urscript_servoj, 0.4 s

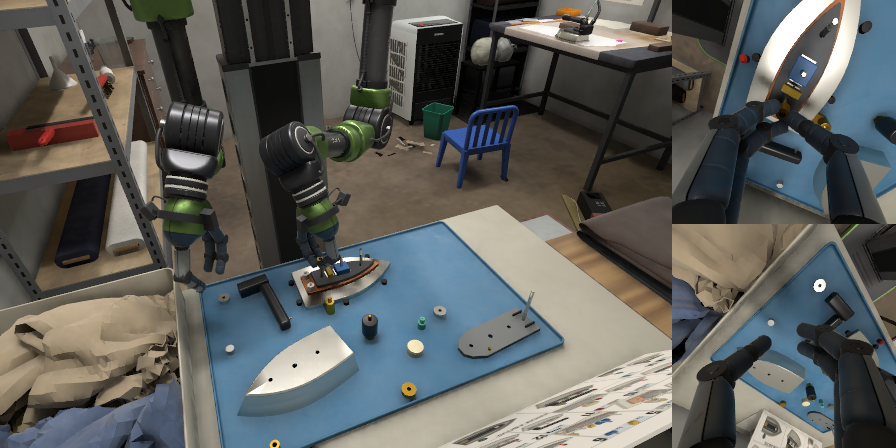R joints 0 -8 133 -22 -90 -150, 426 -262 960, 0 1 -100, -80 60 0, 28, tips 0 -23 146, 12 22 147, -12 22 147. L joints -49 4 107 -33 -99 -119, 384 -54 884, -11 0 -99, 92 38 -11, 0, tips 0 10 144, 12 -12 147, -12 -2 144. Torso joints 654. Base. Camera 975 -220 1419, -76 26 -59, 36 93 -4
servoj([-0.0015, -0.1424, 2.3192, -0.3889, -1.5791, -2.6233]) # right
rq_move(199) # right
set_thumb([0.000, -0.023, 0.146]) # right
set_index([0.012, 0.022, 0.147]) # right
set_middle([-0.012, 0.022, 0.147]) # right
servoj([-0.8516, 0.0779, 1.8639, -0.5776, -1.7310, -2.0768]) # left
rq_move(255) # left
set_thumb([0.000, 0.010, 0.144]) # left
set_index([0.012, -0.012, 0.147]) # left
set_middle([-0.012, -0.002, 0.144]) # left
set_torso([0.654])
set_base([0.000, 0.000, 0.0000])

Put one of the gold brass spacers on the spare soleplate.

rq_move(201) # right
servoj([-0.8503, 0.0736, 1.8583, -0.5764, -1.7205, -2.0717]) # left
set_thumb([0.000, 0.003, 0.142]) # left
set_index([0.012, 0.001, 0.141]) # left
set_middle([-0.012, -0.001, 0.144]) # left
set_base([0.000, 0.000, -0.0002])
